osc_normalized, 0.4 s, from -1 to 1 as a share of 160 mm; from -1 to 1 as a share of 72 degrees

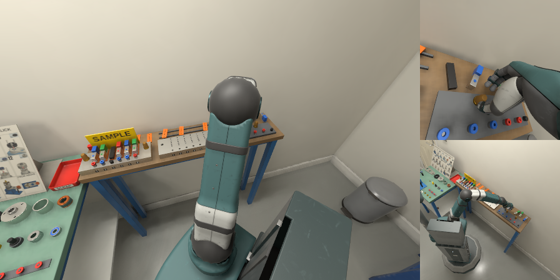R 289 -529 62, 1 0 -100, 37 -93 0, 37, tips 15 21 124, 24 72 125, 6 73 125. Base. Head -53 44. Camera -10 107 600, 43 -57 -69, -80 -60 0

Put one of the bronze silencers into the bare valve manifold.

[-0.008, 0.001, -0.044, 0.000, 0.000, 0.000, 0.23, 0.000, 0.000, 0.000, 0.000, 0.000, 0.000, 0.000, 0.000, 0.000, 0.000, 0.000, 0.000, 0.000, 0.000]
